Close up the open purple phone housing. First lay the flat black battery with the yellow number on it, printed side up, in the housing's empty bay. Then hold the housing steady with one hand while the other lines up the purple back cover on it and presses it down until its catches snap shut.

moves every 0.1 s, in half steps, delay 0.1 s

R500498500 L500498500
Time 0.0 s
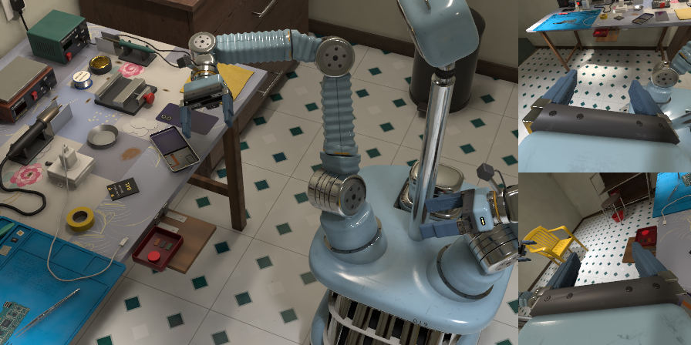C546 R459788566506523403405531501094e535780621 L572789495409539515528530591094e684789535

R500492500 L500494500
R500480500e500484500 L500482500e500484500
R502464500e500466500 L502464500e500466500
R502450500e500454500 L502448500e500454500
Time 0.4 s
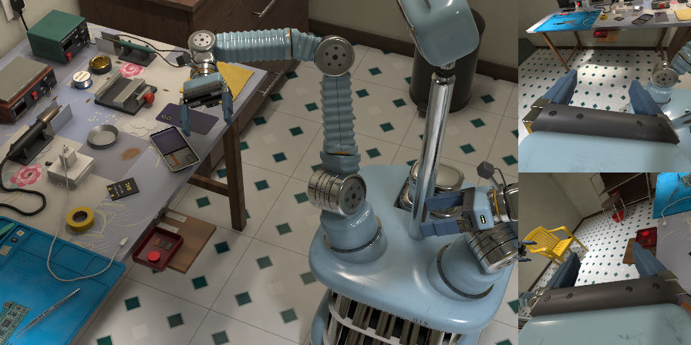C546 R459784566506523403405531501094e535777621 L572786496409539516528530591094e684786535

R502444500e500454498 L502444500e498452500
R500444500e500454498 L500446500e498454500
R500452500e500456500 L500452500e500456500
R500456500e500458500 L500456500e500456500
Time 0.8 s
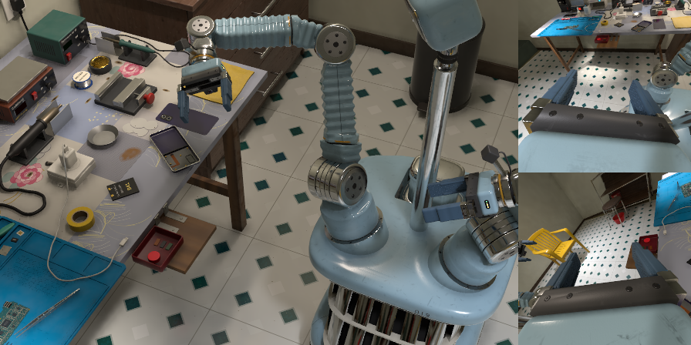C546 R459775566506523403405531501094e535770621 L572776495409539515528530591094e684778535

R500456500e500456500 L500456500e500456500
R500454500e500456500 L500454500e500456500
R502456500e500456502 L500456500e502456500
R502464500e501456504 L502466500e504458501
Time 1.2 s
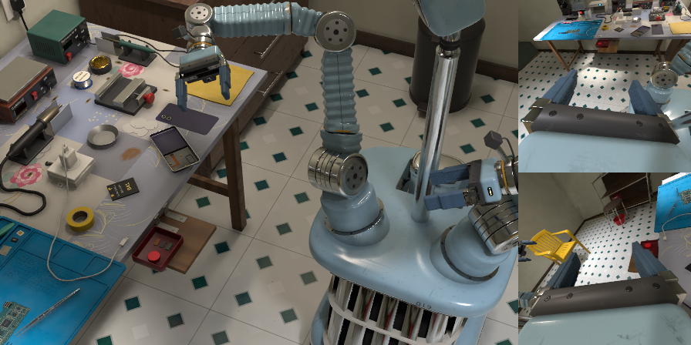C546 R459765566506523403405531501094e535759621 L572766496409539515528530591094e684767535

Re500472502 L502482500
hold
hold
hold
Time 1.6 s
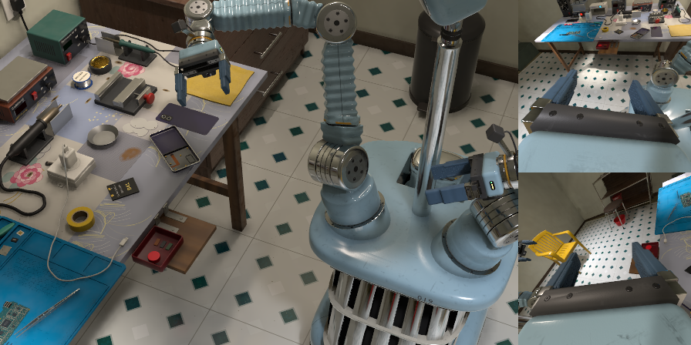C546 R459764566506523403405531501094e535755621 L572764496409539516528530591094e684764535

R500496500
hold
R495504495505502497500 L490494500500502500500
R484520485519508491500 L465488500500506498500
R468538477533516484493 L436480501499510496500
R452558471546524479500 L408476504499516494500
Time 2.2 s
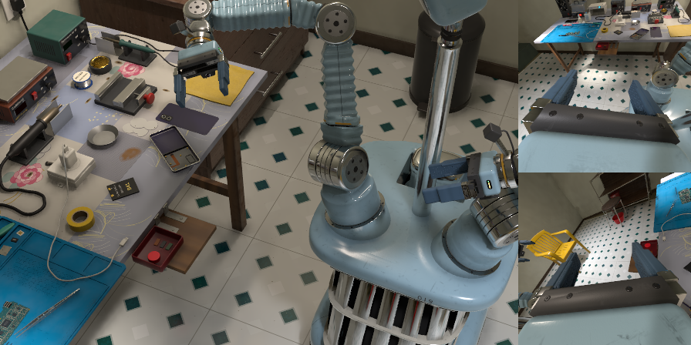C546 R457766564504531405406535507094e534753617 L568763496410540518531530590094e680760531

R438572472554530475487 L389478510501518494500
R425584477562538475500 L375482520501520494500
R414588486565544478493 L371488529501522494500
R406590494564548485500 L369496538501522496500
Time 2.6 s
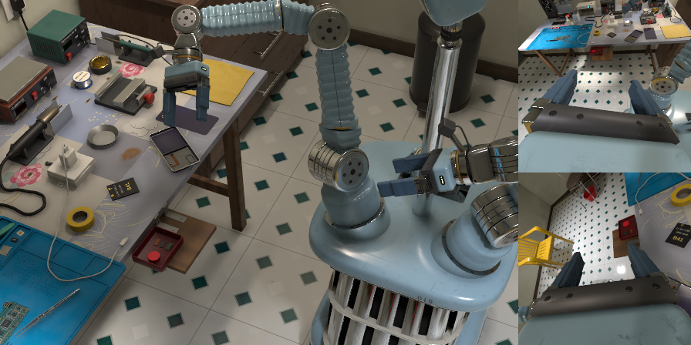C546 R446780559495560420417541537081e529748607 L548760498414544527542529586094e665751522

R400586502560550492500 L373504543503520495500
R399578508553550499500 L376512550503520497500
R402568511547546505500 L380518556503520497500
R412556509539538509500 L384524563505520497500
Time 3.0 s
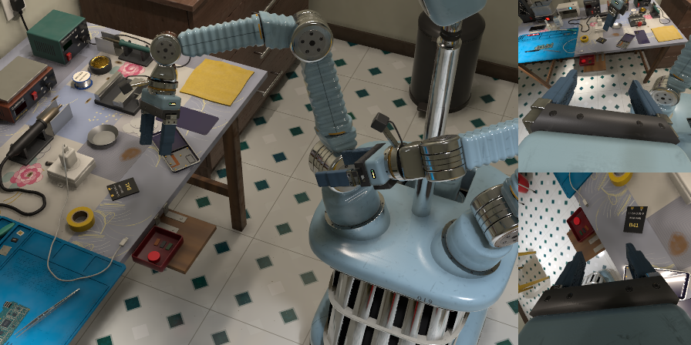C546 R426798559480588456439524576074e517746595 L522761506422547540556525579094e641745512

R427540505529530509500 L387530568505520497500
R447526502519520510500 L394536571505520497500
R466514502510514508500 L399542576505518497500e384518495
R484506504505506505500 L404548579507518496500e387524503
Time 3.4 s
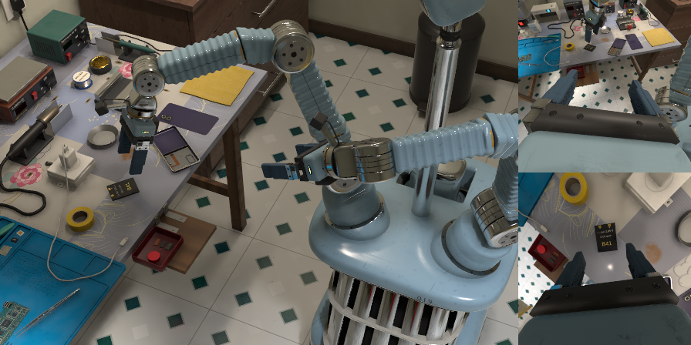C546 R409808560468593483457502590074e506749588 L496769521431548554569520569094e611747507

R497498503503502503500 L409552584507516496500
R500496500 L413558585509516496500
L420562587509516496500
L427568590509516496500
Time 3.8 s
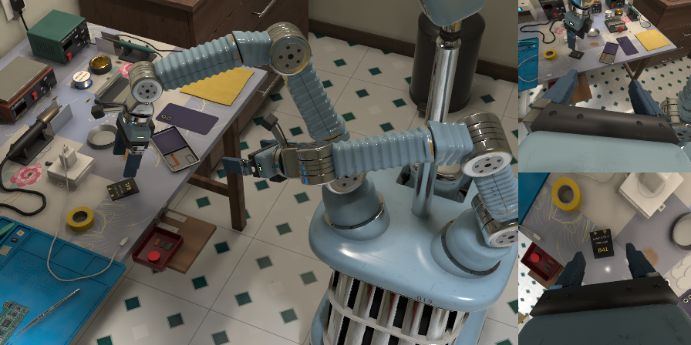C546 R408809560466593485459500591074e506749588 L477780537440548565578513562094e589754509

L432572593511514495500
L438576591511512495500
L445576589511512495500
L454572581509512496500
